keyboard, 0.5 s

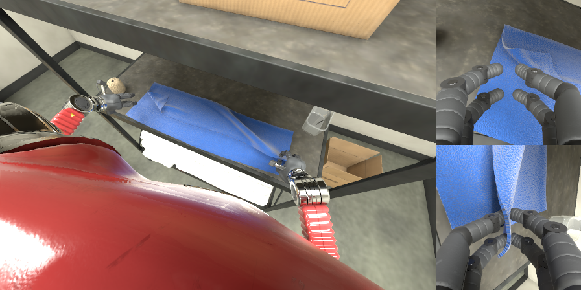R 275 583 230, 15 73 67, 35 -67 65, 0, tips 17 -5 146, 18 8 147, -18 6 148, -18 -5 147. L -434 568 549, 32 59 75, 95 -21 -24, 14, tips 19 15 146, 18 -14 147, -18 -13 147, -18 14 146. Head 25 63. Camera 1515, 0 89 45, 100 0 0

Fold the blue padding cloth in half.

L> d26 r4 w9 k14 q11 l8 z22 thumb 0 7 0 index 0 -6 0 middle 0 -6 0 ring 0 7 0
